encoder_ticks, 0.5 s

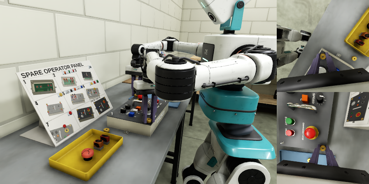R joints 95 43 -97 101 -87 86 164, 468 -196 72, 0 0 -100, 96 -28 0, 24. L joints 85 38 -85 120 88 -94 -164, 371 127 71, 0 0 -100, 90 43 0, 24. Torso joints 359. Base. Camera 336 829 407, 11 -95 -30, -99 -13 3
3131,2537,942,3195,1057,3021,3914,24,3017,2486,1078,3408,3045,984,186,24,359,0,0,2048

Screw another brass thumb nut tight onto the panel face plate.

3131,2537,943,3194,1057,3021,3936,36,3016,2486,1078,3407,3044,984,160,36,359,0,0,2048
